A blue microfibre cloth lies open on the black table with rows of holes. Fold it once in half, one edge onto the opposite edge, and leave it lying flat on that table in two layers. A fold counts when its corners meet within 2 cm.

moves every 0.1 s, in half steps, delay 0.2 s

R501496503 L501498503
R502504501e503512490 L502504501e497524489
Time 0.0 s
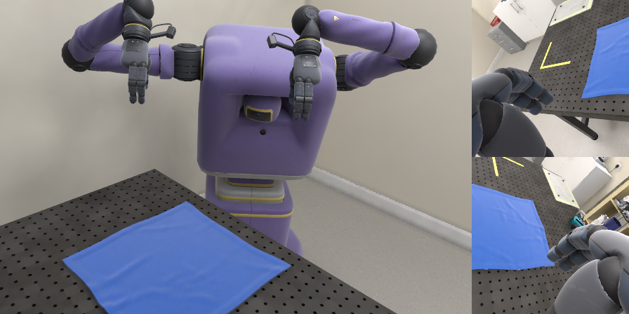C526 R448567475500600499506499400082t517489604i526592607m507592607e391562534 L540566465501600500494500600082t517511604i526408607m507408607e613533497

R503520499e504532480 L503520499e494562471
R503536497502500501500e504554472 L503538497502500501500e492592458
R503546499e503558478 L503548499e488598457
R501548503e500556487 L501548503e487594460
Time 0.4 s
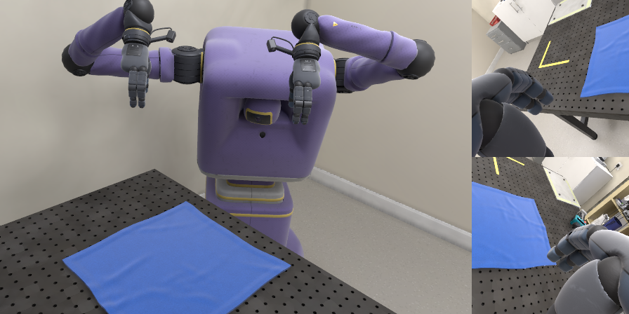C526 R448573474500600500506500400082t517489604i526592607m507592607e391568531 L540571464501600501494499600082t517511604i526408607m507408607e612544492

R501540504e500552485 L501540504e487582467
R501528503e501544484 L501528504e489562474
R501524504e501540482 L503526505e492546479
R500520506e504546474 L502522507e495534482
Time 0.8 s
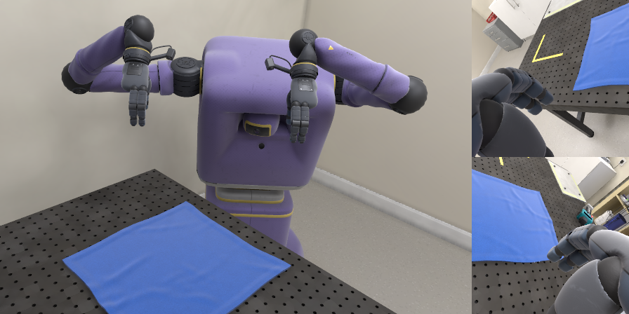C526 R448581474501600500505500400082t517489604i526592607m507592607e391577529 L540580464500600501494499600082t517511604i526408607m507408607e610559486

R502508507497500501500e505538470 L502506507498500499500e497516489
Re503518482 Le499504496
hold
hold
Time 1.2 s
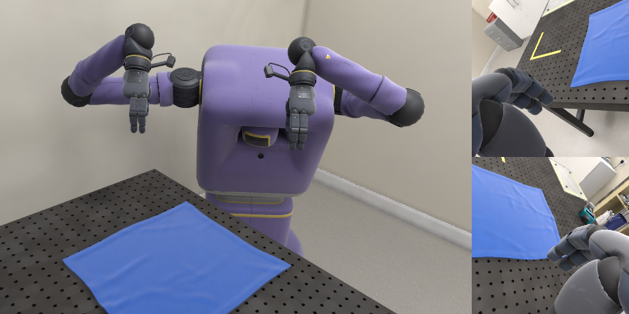C526 R448585474500600499506499400082t517489604i526592607m507592607e391586525 L540583464501600500494500600082t517511604i526408607m507408607e609566482

hold
R498502480500506500500t500504501i500495500m500495500e504504487 L482504499500506500500t500496501i500505500m500505500e496492501
R492504458500512500500t500511501i500488500m500488500e510504476 L459506496500512500500t500489501i500512500m500512500e482476503
R487510433500518500500i500488500m500488500e513504464 L436510491500520500500i500512500m500512500e473466506
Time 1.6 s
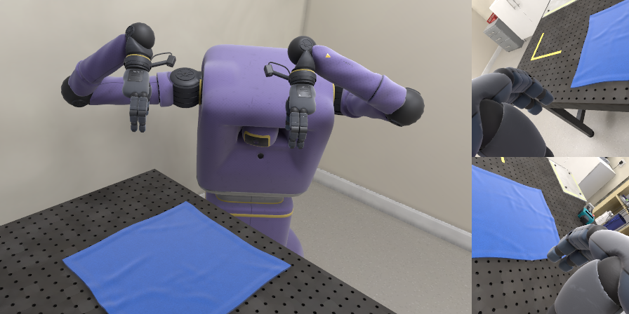C526 R448585474500600499505499400082t517489604i526592607m507592607e392586525 L540583465501600500494500600082t517511604i526408607m507408607e609566482

R482514415500524500500t500513500i500488500m500488500e518506455 L420518488499526502500t500487500i500512500m500512500e462466507
R480518408500528500500t500512500i500488500m500488500e525512447 L414524486499526502500t500488500i500512500m500512500e450486499
R482522409500528500500t500513500i500488500m500488500 L416526489499526502500t500487500i500512500m500512500e444512491
R484526409500528500500t500512500i500488500m500488500 L416530489499528502500t500488500i500512500m500512500e445526489
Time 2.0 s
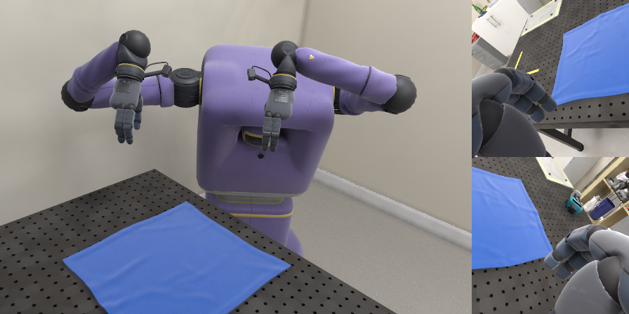C526 R444588458500600500489500401059t517503605i526578607m507578607e394586518 L525587462501600500511500599059t517497605i526422607m507422607e602558483

R484528409497528501500t500505500i500498500m500499500 L418534489499528502500t500495500i500502500m500501500e442524492
R483532411497528501500t501513498i500492498m500496499 L419538490499528502500t501486498i500508498m500504499e448506501
R483536411500526500500t500502500i500497500m500497500 L422542488499528502500t500498500i500503500m500503500e446494506
R483540413500526500500t500503500i500495499m500497500 L426542490499528502500t500496500i500506499m500504500e446508504
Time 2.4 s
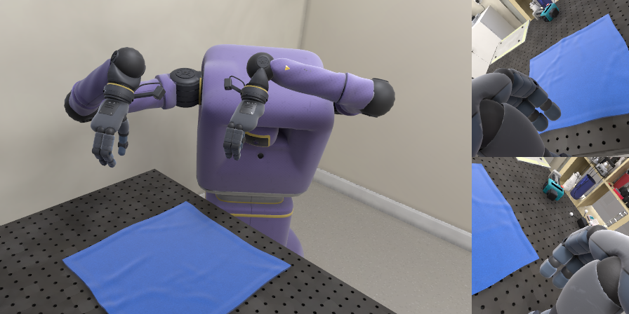C526 R440595437500600500468500405037t517514606i526567607m507567607e400590507 L506594459501600500531500595037t517486606i526433607m507433607e589561482

R484544416497528501500t501511498i500489497m500494499 L428548490499528502500t501488497i500512497m500507499e446530500
R485550420497528501500t500498500i500500501m500500501 L431556491499526502500t500502500i500500501m500500501e446546498
R487556427498528499500i500502501m500502501 L438558491499526502500i500498501m500498501
R489556442498524499500t499493501i500504501m500504501 L452556493499524502500
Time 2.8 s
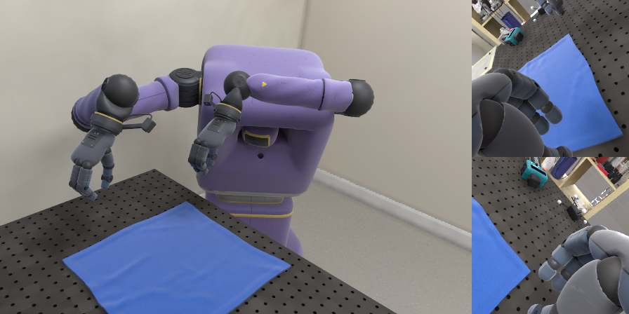C526 R436605418500600501450501414021t517523605i526560605m507560605e409593497 L489605456501600500551499586019t518475604i526441605m507441605e577562483

R492554458499520502500 L465552498499520502500i500498500m500498500
R497544476499516502500 L481542500499514502500
R501534490498510499500 L494532500499510502500
R501516498498506499500 L499516502
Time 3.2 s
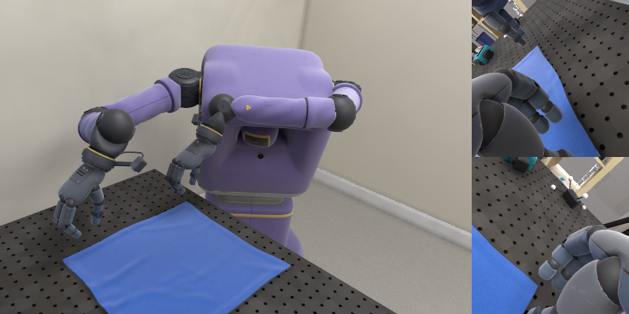C526 R433618406500600501436501424030t517517605i526564607m507564607e416596490 L478618454500600501565499576030t517482605i526437607m507437607e569573483

L501502503498502499500
hold
L501496503500500500500
hold
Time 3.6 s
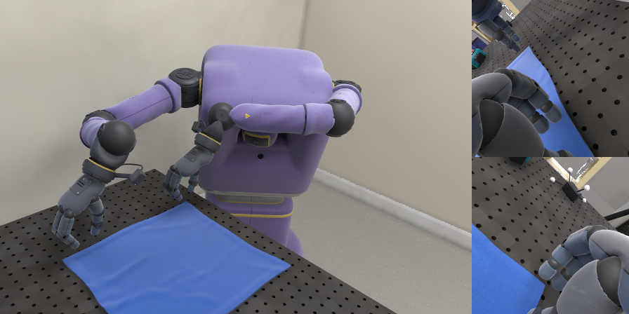C526 R433621405500600500433500426031t517517605i526564607m507564607e418598489 L478622454500600500567500574030t517483605i526437607m507437607e568576482

hold
R503494503 L503496503
R503492505 L503494503
L503494503
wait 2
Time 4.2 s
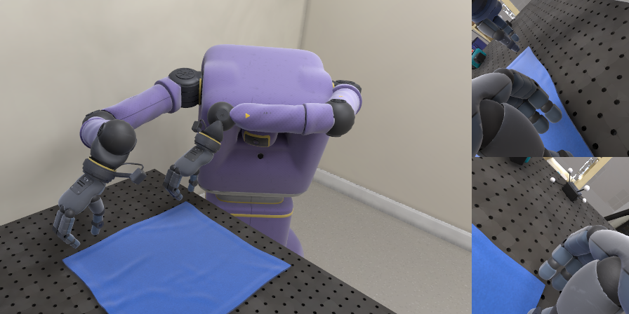C526 R433621405500600501433501426031t517517605i526564607m507564607e417598489 L478621454500600500567500574030t517483605i526437607m507437607e568576482

R512486514 L516486488
R527476529e495492503 L534476473
R543468545e490484505 L554468454
R552466556500498500500e485470508 L568466442
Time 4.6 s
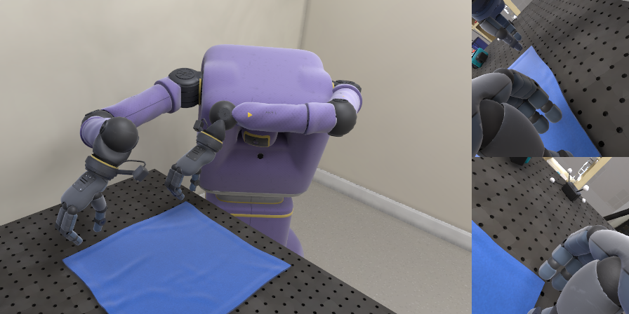C526 R435619407500600500433501426031t517517605i526564607m507564607e417598490 L480620452500600500567500574030t517483605i526437607m507437607e569575482

R558468562e486462506 L576468436500498500500
R560472564e491464503 L577472434
R559476566e496464501 L578478432
R561478567500498500500e500458500 L578482432
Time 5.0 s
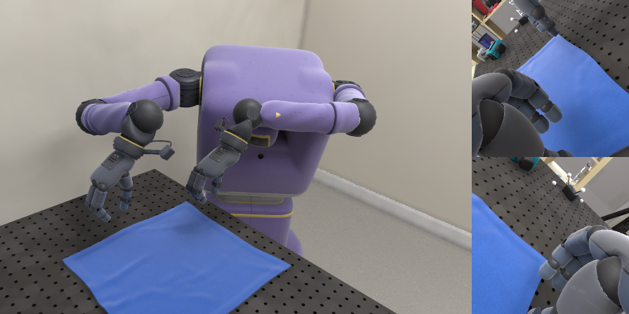C526 R447613419500600500433500425031t517517605i526564607m507564607e413592492 L495613439500600500567500575030t517483605i526437607m507437607e581574480

R561484567e503454499 L578486432
R561488567e508452494 L578488432497498501500
R562490565502500501500e516456488 L578492432
R562490565e523448488 L577492434
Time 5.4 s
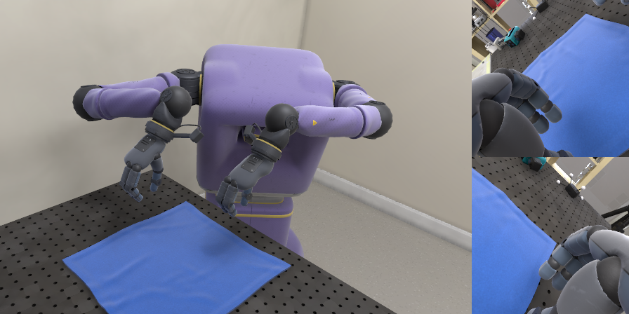C526 R460610434500600499434500425031t517517605i526564607m507564607e412582493 L512610423500600500567500575030t517483605i526437607m507437607e590574479

R553492558e522450490 L568494442
R543494549500498500500e521458492 L557496453
R535498536e521466492 L543498463
R525496527e514472496 L530496476
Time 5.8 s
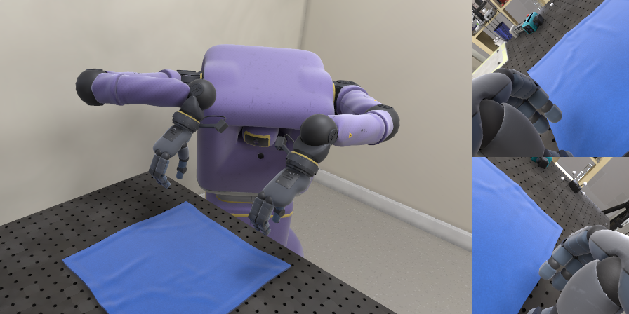C526 R472609447500600500434500425031t517517605i526564607m507564607e415571491 L527609409499600500566500575030t517483605i526437607m507437607e595576478

R514496517e514484496 L516498490
hold
L501498503500498500500
hold
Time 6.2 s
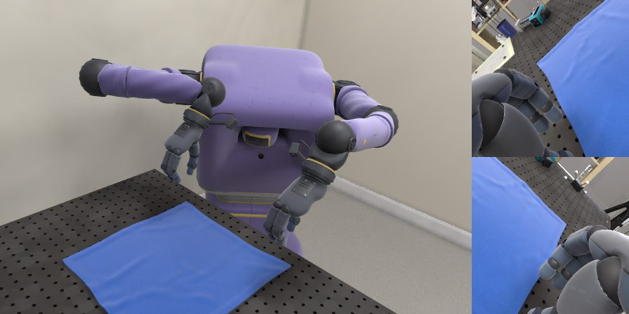C526 R476608451500600500435500424031t517517605i526564607m507564607e418565490 L533609404499600500566500575030t517483605i526437607m507437607e594577478

R502500501 L501498504
R503510499e503536484 L501510503e490540493
R501528498e502572473 L502532501e490582484
R499544497502500501500e501582471 L500550500503500499500e491598481
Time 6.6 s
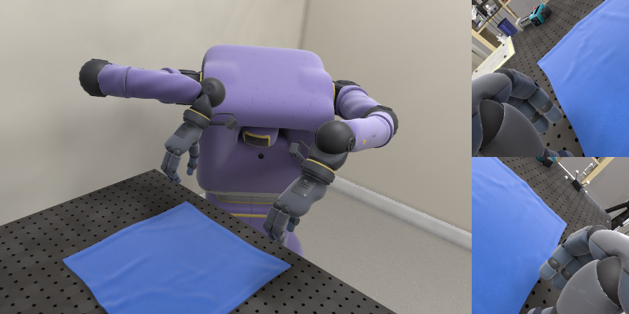C526 R477609451500600500435500424031t517517605i526564607m507564607e419565490 L533609404500600500566500575030t517483605i526437607m507437607e594577478

R500544500e499564475 L502546501e492596479
R501538504e500542481 L501536504e493592481
R502524507e499530483 L502520507e491580482
R500506506497500501500 L501502509e486552491
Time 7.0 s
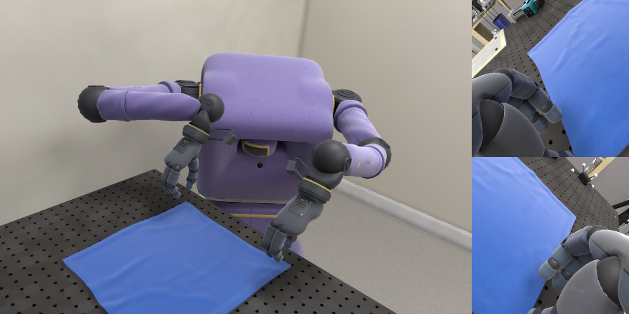C526 R476619450500600501435501424031t517517605i526564607m507564607e418580485 L533620403500600501566499576030t517483605i526437607m507437607e594596474

R501494504 L500494506498500499500e485520500
hold
hold
R502502501 L502502501
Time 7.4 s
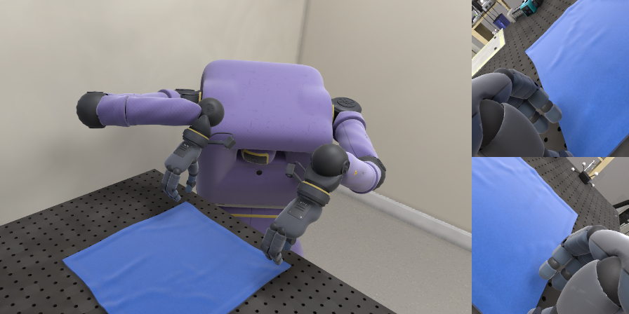C526 R476620451500600499435500424031t517517605i526564607m507564607e418583483 L533621404500600500565500576030t517483605i526437607m507437607e592608472

L501500503
R505510504 L503510503
R509528505501502498500 L507526504
R510534503 L508532502
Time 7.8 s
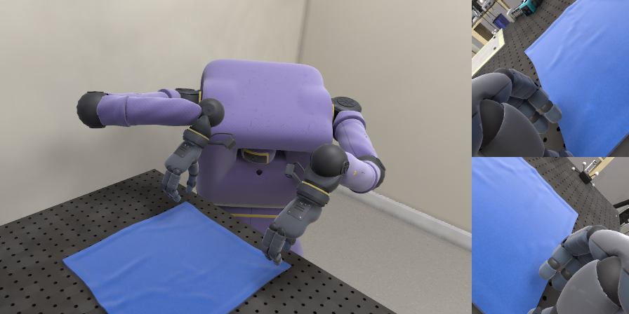C526 R477621451500600500435500424031t517517605i526564607m507564607e418583483 L533622404500600500566500576030t517483605i526437607m507437607e592608472

R508528502500500500500 L504528501
R505516504 L501518503
R503508503 L501510503
R501504503 L501504503
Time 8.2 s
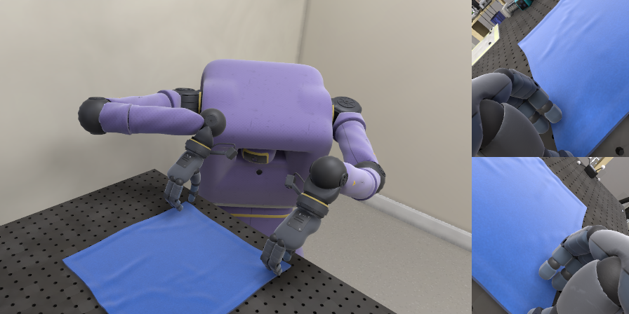C526 R478628452500600500434501425031t517517605i526564607m507564607e419587482 L534629404500600500566500576030t517483605i526437607m507437607e593612473

R499504502 L501504503
R499504502 L501504503
R501502503t500504500i500496500m500496500 L501504503t500497500i500504500m500504500
R500500500t500505500i500495500m500495500 L501504503502500501500t500496500i500505500m500505500
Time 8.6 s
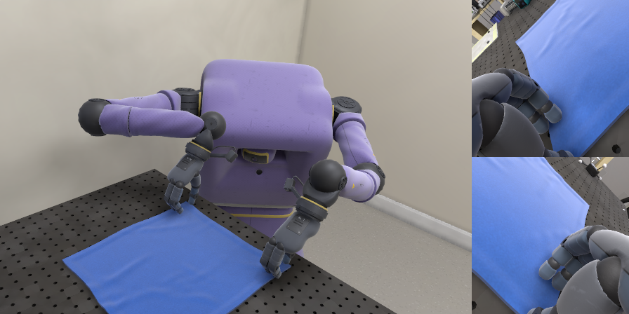C526 R478630452500600500434500425031t517517605i526564607m507564607e419588482 L534630404500600500566500576030t517483605i526437607m507437607e594614473

R499502497t500505500i500495500m500495500 L500504500i500505500m500505500
R497502497t500504500i500495500m500495500 L498506499t500496500i500505500m500505500
R497502497t500504500i500495500m500495500 L498506499i500505500m500505500
R497504497i500495500m500495500 L499504497t500497500i500505500m500505500
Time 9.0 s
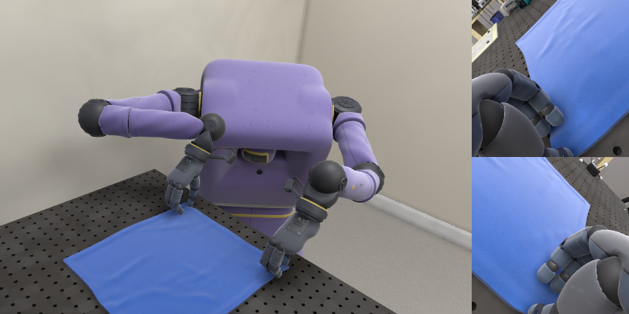C526 R478631451500600500434500425020t517522605i526558607m507558607e419588482 L533630404500600500566500576021t517479605i526442606m507442606e593614473

Rt500503500i500495500m500495500 L497506497t500497500i500504500m500504500
R498502499t500504500i500495500m500495500 L496506499t500496500i500504500m500504500
R497502497t500504500i500495500m500495500 L498504499i500504500m500504500
R497502497t500504500i500496500m500496500 L499504497t500496500i500504500m500504500
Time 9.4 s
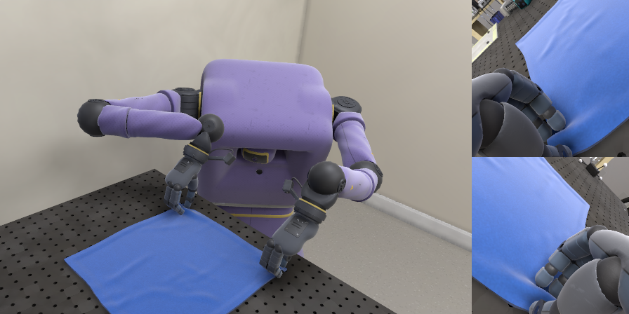C526 R477631450500600500434500425012t517525606i526553606m507553606e418588482 L532630403500600500566500575014t517477605i526448606m507448606e592613473

R497504497t500505500i500496500m500496500 L497506497t500496500i500504500m500504500
R497504497i500496500m500496500 L497504497t500495500i500504501m500504501
R497502497t500502499i500496500m500496500 Lt500494500i500503501m500503501
Ri500496500m500496500 L498506499t500499500i500504501m500504501
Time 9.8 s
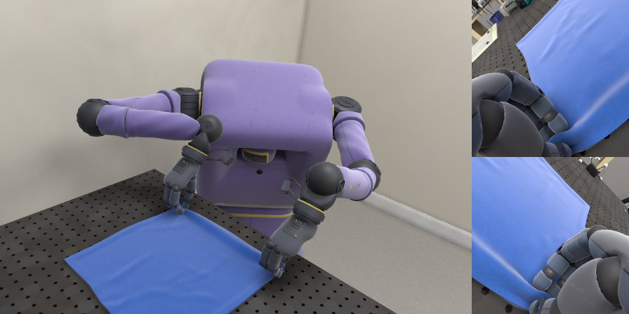C526 R476631449500600500434500425006t517525606i526548606m507548606e417589483 L532630402500600500566500576007t517475606i526452606m507452606e590612473

Ri500495500m500495500 Li500505500m500505500
Ri500495500m500495500 L501506503i500505500m500505500
Rt500507499i500499499m500499499 Lt500488498i500503498m500502499
Rt501514497i500495497m500498498 L503506503500500500500t501481496i500506496m500503498
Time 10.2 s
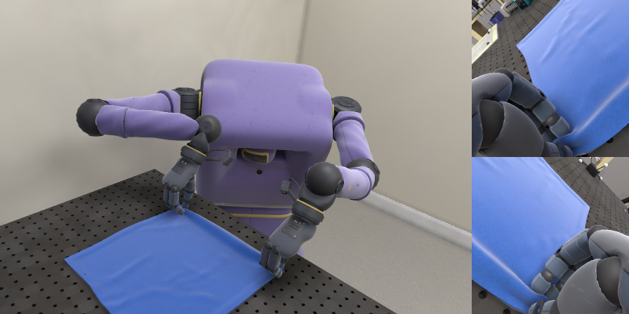C526 R476631448500600500434500425005t516522606i526544607m507544607e417589483 L531630401500600500566500575005t517478607i526457607m507457607e589611473

Rt502520495i500492495m500496497 Lt502476493i500509494m500505497
Rt502521494i500490495m500494498
Rm500495498
hold
hold
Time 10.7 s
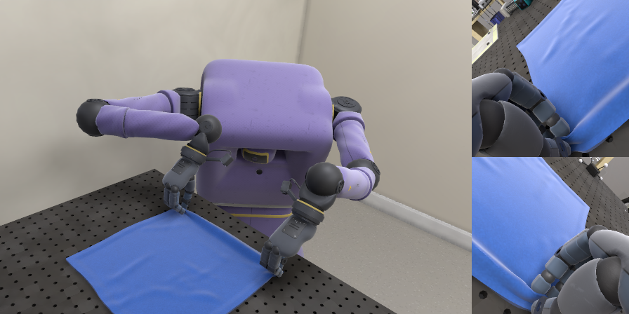C526 R476631449501600500434500425000t516527606i526542605m507542606e417589483 L531630401500600500566500575000t517472606i526457606m507457606e589611473

R502496507 L504498508
R509488513e508486496 L509490511
R521480525e517466493 L522482524
R534474540e528450490 L536476540
R540476546m500495498e537444488 L542476547
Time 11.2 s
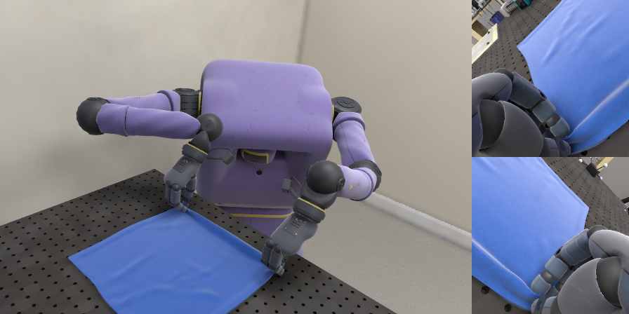C526 R477630450501600500434501425000t516527606i526542606m507542606e418587483 L532629403500600500566500575000t517472606i526457606m507457606e591612473

R542482548e541442490 L542482548
R542488548e547442491 L542488548
R542488548e550440493 L542486548
R542490548i500491495e552438499 L542488547
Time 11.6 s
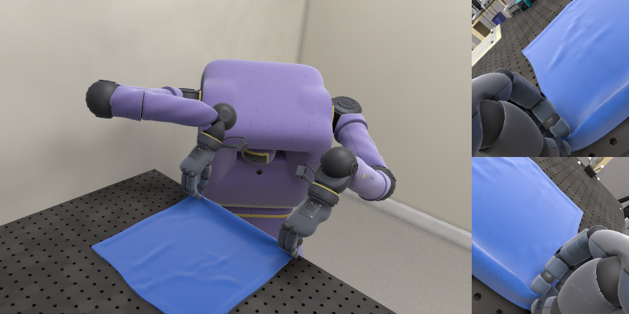C526 R486626460501600500434500425000t516527606i526542606m507542606e425575481 L541625413500600500566500576000t517472606i526457606m507457606e602616474

R540490548499500502500e557446499 L542492547
R540490548e559466493 L543492549
R542492548 L543494549
R542492548 L542490548
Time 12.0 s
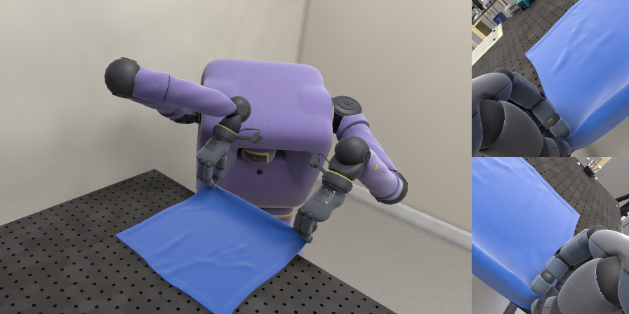C526 R494624470500600500434499425000t516527606i526542606m507542606e437561480 L550624423500600500566500576000t517472606i526457606m507457606e612621478

R542494548 L540492546
R535496542 L536494540
R527496534 L529494534
R516496522 L517496520
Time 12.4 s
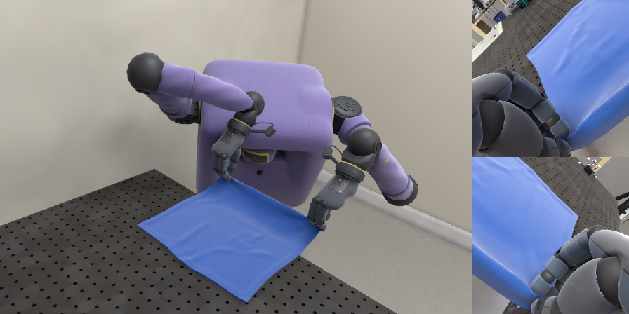C526 R504623481500600500434500425000t516527606i526542606m507542606e451556479 L559623433500600500565500576000t517472606i526457606m507457606e622624482

hold
L499498502
hold
L499496502
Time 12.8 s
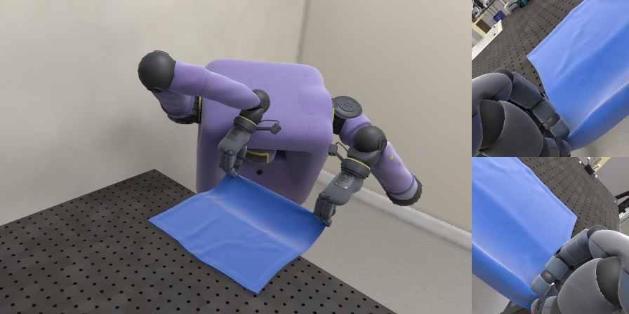C526 R507623484500600500434500425000t516527606i526542606m507542606e457555478 L562622437500600500565500576000t517472606i526457606m507457606e626625484

R499496502 L497494501
R493482496 L493480496
R487462488 L489462488497500501500
R477444478e448488520 L479444479494500505500
R468434469500498500500e434490526 L470434470494500505500
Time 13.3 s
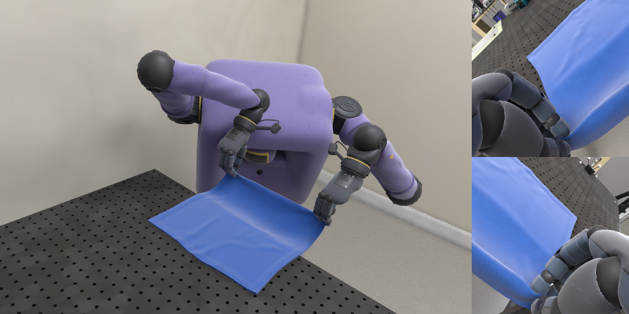C526 R506621484500600500434500425000t516527606i526542606m507542606e456554479 L562621436500600500566500576000t517472606i526457606m507457606e625624483

R459438458e426502523 L460438460494500505500
R451452449e427514519 L454450452492500506500
R446474444e431526514 L449470447492500506500
R445492441500500500500e434534511 L444490443492498504500
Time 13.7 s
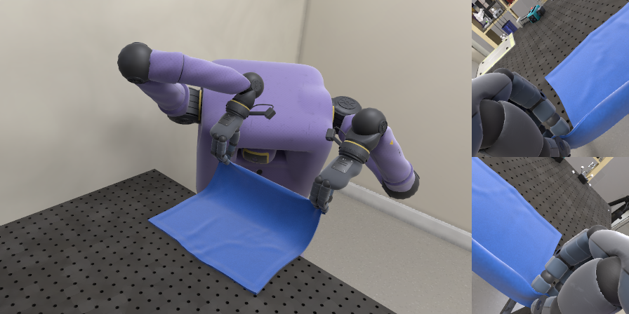C526 R500609476500600500435500424000t516527606i526542606m507542606e442552484 L555608429497600497565505575000t517472606i526457606m507457606e618615478

R444514443 L444512443494498505500t501482494
R448530446 L448528446494500506500
R451540447 L453540450492500506500
R455546448500498500500 L456548453492500506500
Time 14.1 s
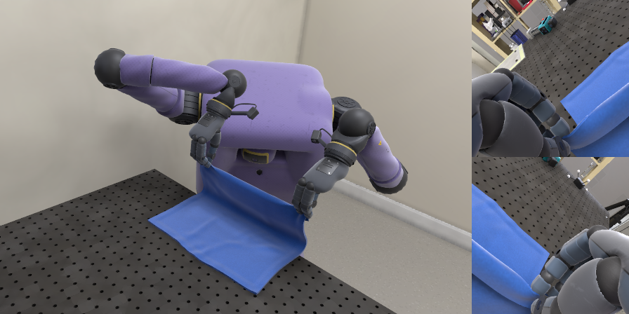C526 R487607463500600501435501424000t516527606i526542606m507542606e428559487 L543606416493599492565511576000t517472606i526457606m507457606e606610474

R459546456 L460546458492500506500
R465538464 L467538465494498505500
R473526471 L473526471494498505500i500510495
R480518477498500499500 L479518479
